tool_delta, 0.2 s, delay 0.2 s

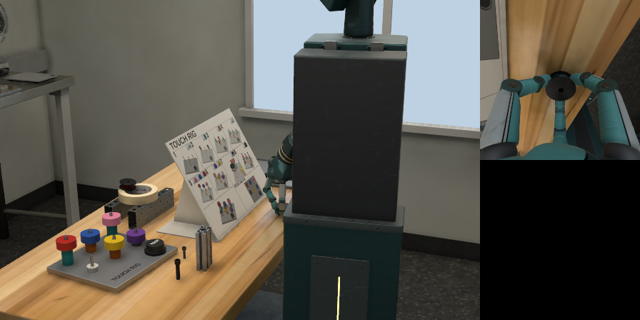R 119 757 1874, 0 100 0, 81 0 -59, 37, tips 0 -26 152, 24 14 152, -23 13 152. Base. Camera 780, 0 31 95, 100 1 0

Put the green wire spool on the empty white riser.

R435496452508505486485t500511496i484491493m516491492 B500500500
